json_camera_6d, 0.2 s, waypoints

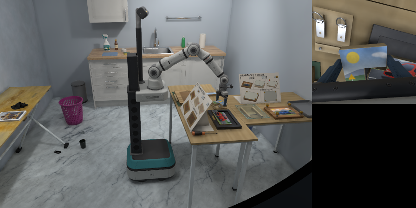R 593 -15 2087, 0 90 44, 39 41 -83, 99. Base. Camera 1802, 0 -90 -44
{"arm": {"position": [0.593, -0.015, 2.087], "rotation": [0.922, -0.169, 0.348, 0.387, 0.410, -0.826], "gripper": 0.099}, "base": [0.000, 0.000, 0.000]}

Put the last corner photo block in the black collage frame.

{"arm": {"position": [0.614, 0.013, 2.044], "rotation": [0.986, -0.076, 0.148, 0.167, 0.431, -0.887], "gripper": 0.089}, "base": [0.000, 0.000, 0.000]}
